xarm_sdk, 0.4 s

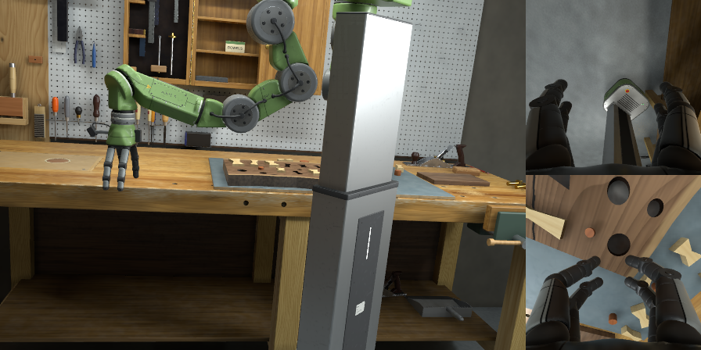R 212 -579 970, -1 0 -100, 97 -24 -1, 34, tips 18 -25 146, 18 25 146, -18 25 146, -18 -25 147. L 310 480 983, 0 0 -100, 65 -76 0, 126, tips 18 74 147, 18 -74 147, -18 -74 147, -18 74 147. Base. Camera -830 1227 1315, 64 -74 -22, -74 -67 8
right.set_servo_cartesian([212.4, -579.1, 969.8, -179.5, 0.2, 76.1])
right.set_gripper_position(233)
right.move_thumb(18.4, -25.5, 146.3)
right.move_index(18.4, 25.0, 146.3)
right.move_middle(-18.4, 25.0, 146.3)
right.move_ring(-18.4, -24.6, 146.6)
left.set_servo_cartesian([310.0, 479.5, 982.8, -179.9, 0.2, 40.8])
left.set_gripper_position(850)
left.move_thumb(18.4, 74.0, 146.6)
left.move_index(18.4, -74.1, 146.5)
left.move_middle(-18.4, -74.1, 146.5)
left.move_ring(-18.4, 74.1, 146.5)
base.move(0.0, 0.0, 0.0)

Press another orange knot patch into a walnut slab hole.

right.set_servo_cartesian([269.6, -660.3, 969.4, -179.7, 0.4, 98.5])
right.set_gripper_position(238)
right.move_thumb(18.4, -25.8, 146.3)
right.move_index(18.4, 25.7, 146.3)
right.move_middle(-18.4, 25.2, 146.8)
right.move_ring(-18.4, -25.3, 146.7)
left.set_servo_cartesian([310.4, 478.6, 982.9, -179.9, 0.3, 40.8])
